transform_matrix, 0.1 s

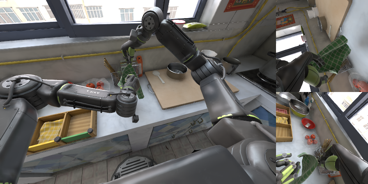R 551 -96 330, 0 0 -100, 71 70 0, 0, tips 15 42 126, 25 48 125, 7 49 126, -10 43 56, -22 42 51. L 472 -49 253, 81 40 -43, -44 90 0, 33, tips 15 -23 124, 24 -71 126, 6 -71 126, -10 -40 66, -21 -39 60. Base. Head -15 48. Camera 100 -22 599, 64 -17 -74, -26 -97 0
right matrix: -0.700 0.714 0.000 0.551 0.714 0.700 0.002 -0.096 0.002 0.001 -1.000 0.330; gripper: 0.000; thumb: 0.015 0.042 0.126; index: 0.025 0.048 0.125; middle: 0.007 0.049 0.126; ring: -0.010 0.043 0.056; little: -0.022 0.042 0.051
left matrix: -0.383 -0.437 0.814 0.472 -0.185 0.899 0.396 -0.049 -0.905 0.002 -0.425 0.253; gripper: 0.033; thumb: 0.015 -0.023 0.124; index: 0.024 -0.071 0.126; middle: 0.006 -0.071 0.126; ring: -0.010 -0.040 0.066; little: -0.021 -0.039 0.060
base: 0.000 0.000 0.000
head: -0.262 0.837

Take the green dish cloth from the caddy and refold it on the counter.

right matrix: -0.694 0.720 0.007 0.551 0.720 0.694 0.001 -0.095 -0.004 0.005 -1.000 0.330; thumb: 0.018 0.069 0.115; index: 0.020 0.038 0.120; middle: 0.005 0.038 0.120; little: -0.021 0.041 0.051
left matrix: -0.366 -0.437 0.821 0.475 -0.180 0.899 0.398 -0.052 -0.913 -0.002 -0.408 0.253; index: 0.023 -0.071 0.126; ring: -0.010 -0.040 0.065
head: -0.264 0.837
